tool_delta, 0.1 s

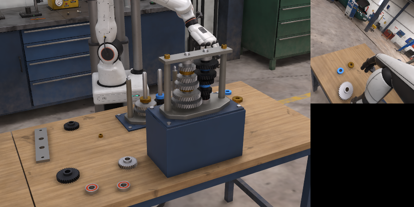R 239 692 1950, 0 100 0, 71 0 -70, 107, tips 21 2 176, 34 130 178, 9 130 177, -14 57 93, -30 55 84. Base. Camera 1676, -1 43 91, 100 2 0

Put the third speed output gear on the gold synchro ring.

R500500546499501501499t500500500i500500500m500500500r500500500l501500500 B500500500
